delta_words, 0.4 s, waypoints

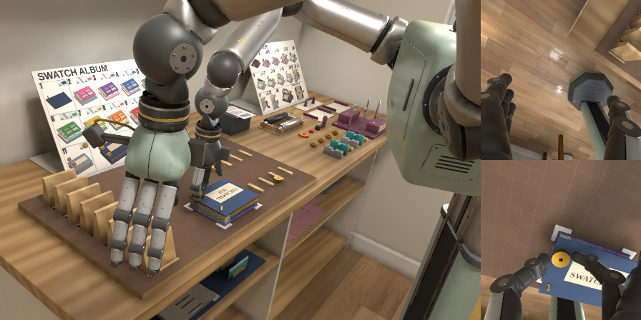R -21 540 931, 0 100 1, 21 -1 98, 29, tips 0 -25 145, 23 103 129, 0 23 147, -23 101 131. L -64 342 487, 0 100 0, 16 0 99, 126, tips 0 76 145, 23 -74 147, 0 -74 147, -23 -74 147. Base. Camera 610, 6 43 90, 99 -14 0

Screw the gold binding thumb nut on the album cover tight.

R right 1 ccw 51 close 3t500502500i500500500m500498500r500502498 L right 0 tipaway 0 B500500500
